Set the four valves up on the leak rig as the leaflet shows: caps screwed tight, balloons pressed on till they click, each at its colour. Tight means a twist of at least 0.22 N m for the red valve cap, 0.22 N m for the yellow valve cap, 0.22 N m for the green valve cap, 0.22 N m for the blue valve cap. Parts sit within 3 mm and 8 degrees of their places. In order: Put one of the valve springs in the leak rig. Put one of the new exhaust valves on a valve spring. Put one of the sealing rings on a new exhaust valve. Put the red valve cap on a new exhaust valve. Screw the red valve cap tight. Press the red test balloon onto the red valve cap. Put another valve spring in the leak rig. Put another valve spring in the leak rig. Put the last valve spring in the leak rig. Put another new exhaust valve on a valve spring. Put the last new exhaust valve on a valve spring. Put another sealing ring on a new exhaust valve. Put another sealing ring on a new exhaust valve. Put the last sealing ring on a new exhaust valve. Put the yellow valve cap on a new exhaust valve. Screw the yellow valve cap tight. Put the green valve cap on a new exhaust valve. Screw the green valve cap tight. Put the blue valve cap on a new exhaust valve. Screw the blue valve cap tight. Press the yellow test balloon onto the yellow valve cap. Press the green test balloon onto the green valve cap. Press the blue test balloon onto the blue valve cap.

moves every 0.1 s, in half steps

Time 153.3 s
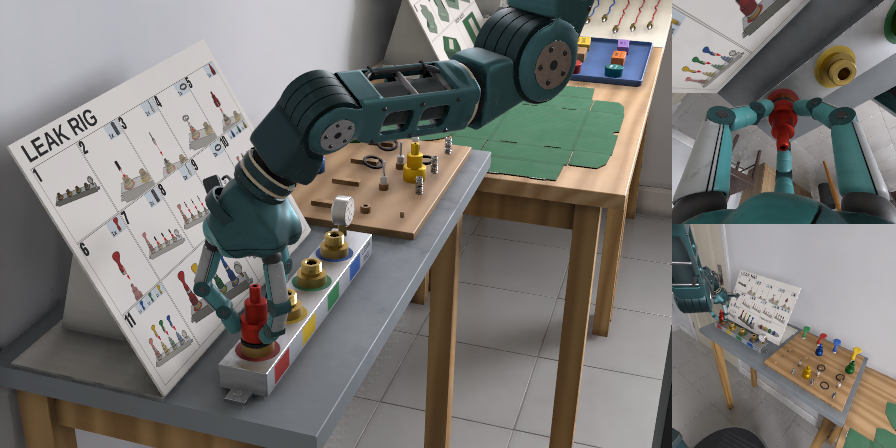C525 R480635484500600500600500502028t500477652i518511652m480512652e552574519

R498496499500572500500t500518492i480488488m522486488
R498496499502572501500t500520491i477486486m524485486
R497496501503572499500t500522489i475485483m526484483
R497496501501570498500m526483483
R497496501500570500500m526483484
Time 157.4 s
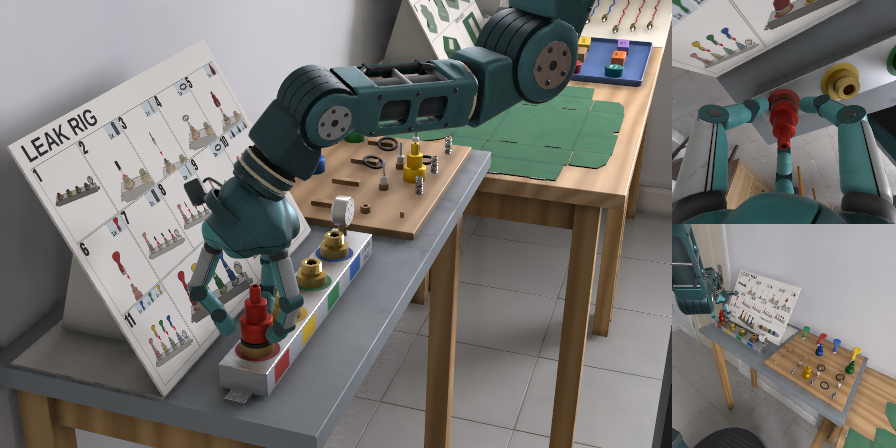C525 R479635484500600500597500526042t500471652i526515652m475515653e553575522

hold
hold
R504502502
hold
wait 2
Rt500504500i496498500m505497500
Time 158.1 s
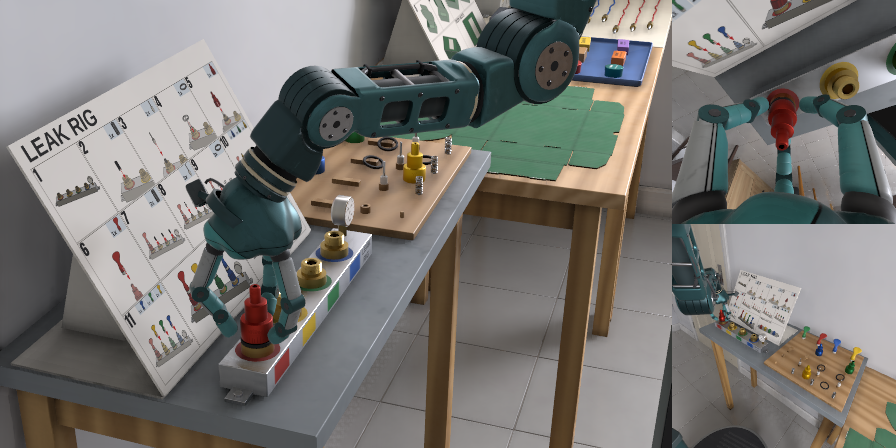C525 R480635484500600500597500526042t500471652i526515652m475515653e554575522

hold
Rt500504500i496498500
Rt500504500i496498500m505497500
Rt500504500i496498500m500500499
Rt500499500i496498500
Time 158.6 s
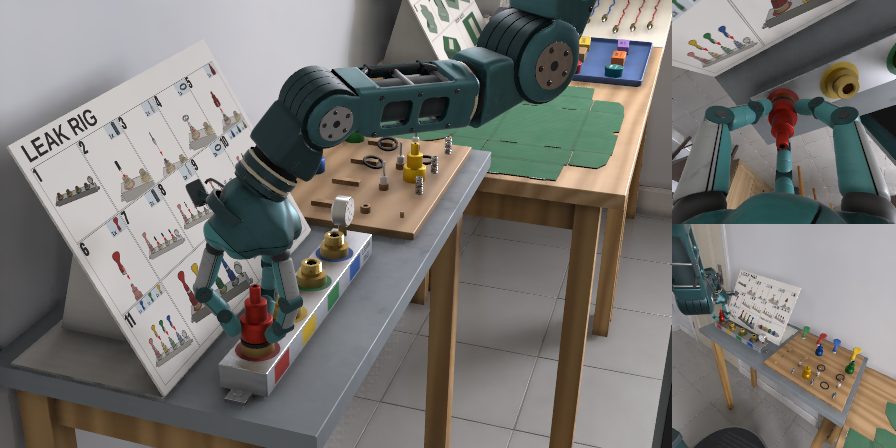C525 R480635484500600500597500526032t500475653i520512653m478513653e554575522

Rt500499500i496498500m500500499
Rt500505498i495497498m507496498
Rt500514495i486492493m517490493
Rt500517493i481489489m521488489
hold
Rt500516493m520488489
Ri481489489m521488489
Rt500516493
Ri480489488m522488488
R500498500t500517492m522488488
Ri479488488m523487488
Rt500518492m523487487
Ri479488487m524487487
Rt500519491i478488486m525487486
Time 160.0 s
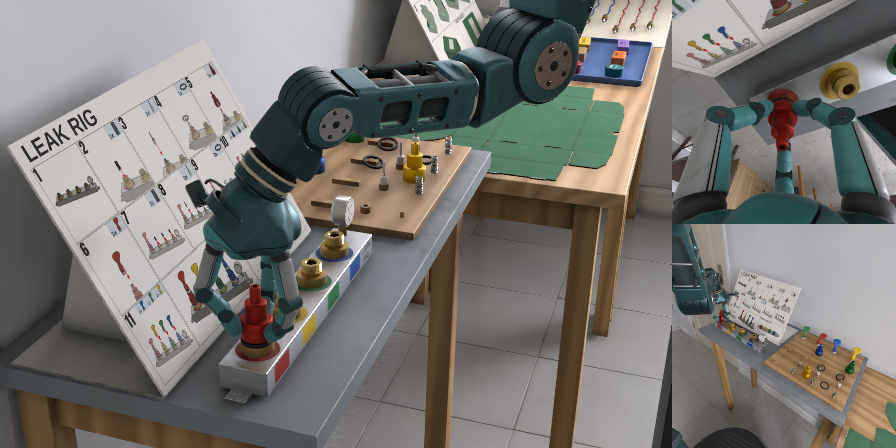C525 R480635484500600500597500526028t500477652i518510652m480512652e554575522

R498498499500504500500i477487486m525486485
R498498499500528500500t500520491m526486485
R500498500500554500500m526486485
R498498499500568500500t500521490i475486484m528485483
R498498499500570500500m528485483
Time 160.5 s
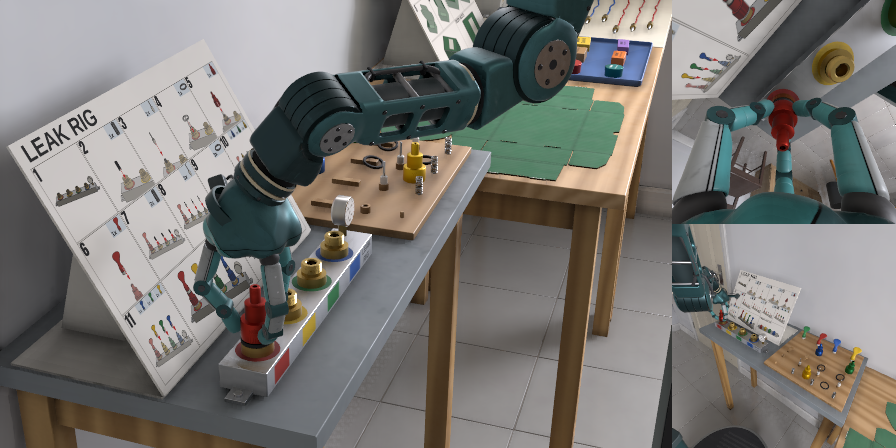C525 R480635484500600500599500489028t500478652i518510652m480512652e552574519

R498496499500570500500m528485483
R498496499500570500500
R498498499500572500500m528485483
R498498499502572501500m528485483
R497496501503570499500i475486484m528486483
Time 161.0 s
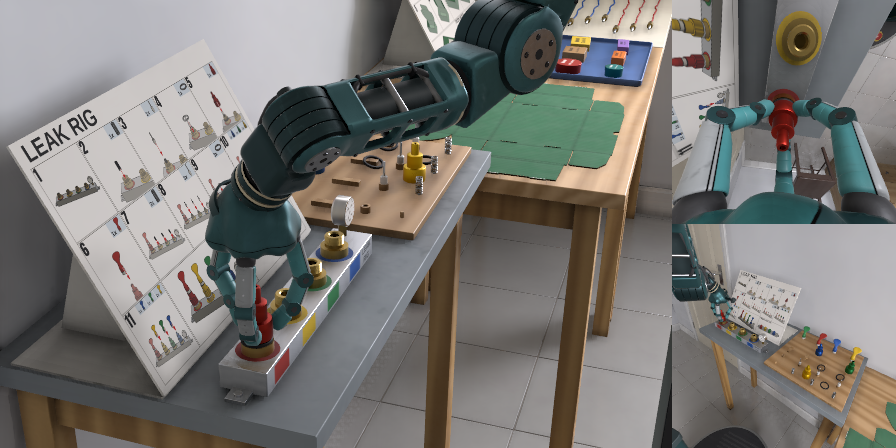C525 R480635483499600500574500433028t500478652i518510652m480512652e546569512

R497498501501570498500m528486483
R497498501500572500500i475486484m528486483
R497496501500572500500i475486484m528486483
R497498501500570500500i475486484m528486483
R497498503499566497500i475487484m528486483
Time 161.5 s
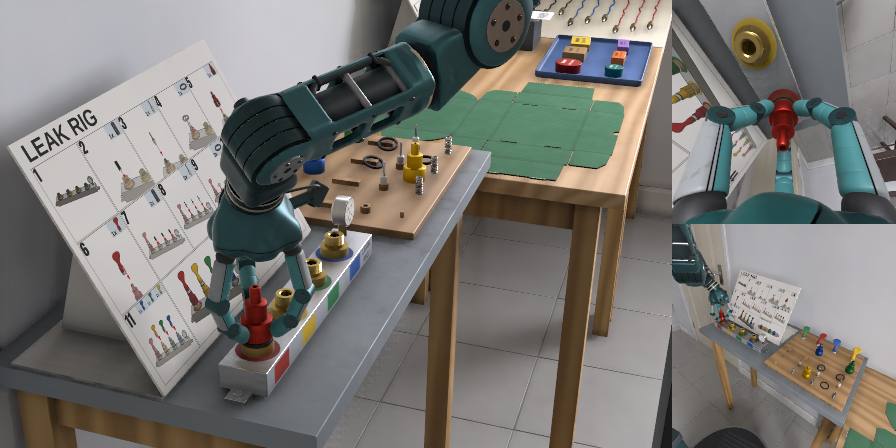C525 R480636483499600500522500402028t500478652i518510652m480512652e536559504

R497496503499544497500i475487484m528486483
Ri475487485m528486483
R497496503500504500500i474486484m528486483
Ri474487484m528487483
Ri474487484m529487483
Rt500515493i480490489m522490488
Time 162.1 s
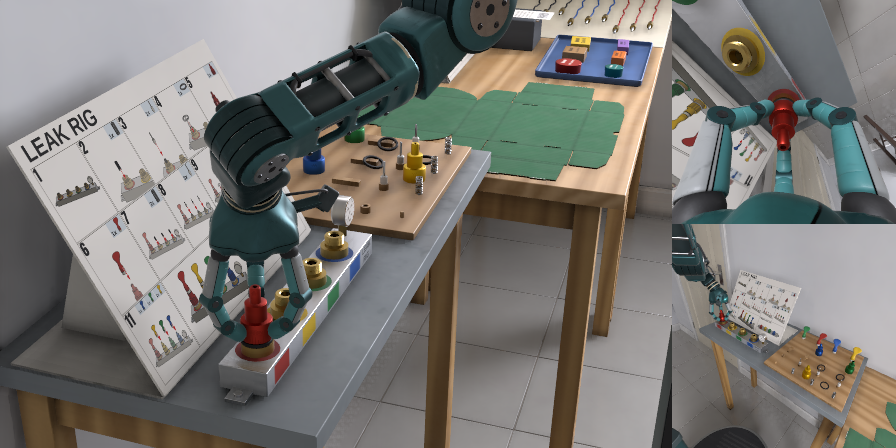C525 R480635483500600500508500400028t500478652i518510652m480512652e532555502

R497498503t500505498i493496497m508496497
Rt500499500i501500500m499500500
Rt500499500
Rt500498500i501500500m499501500
Rt500498500i500500499m498501500
Rt500495500i504502499m496503500
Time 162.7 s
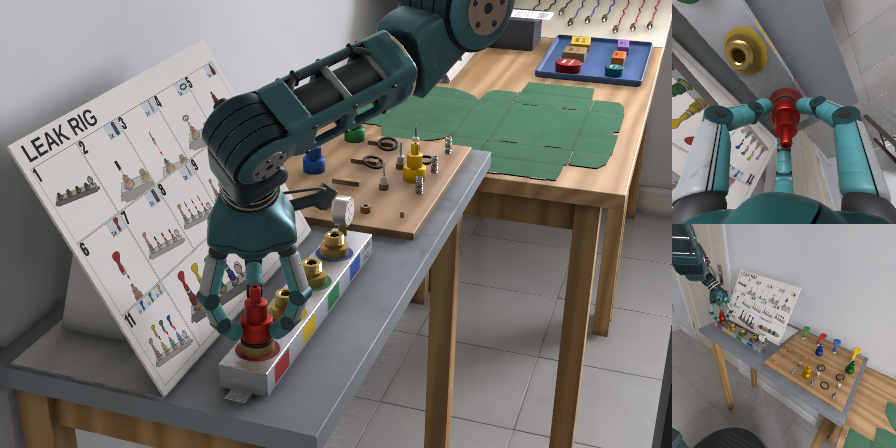C525 R479635484500600500508500400035t500475652i522513653m477513652e531555502

Ri504502499
Rt500496500i504502499
Ri502501500
hold
Ri500500501
R500500500500494500500
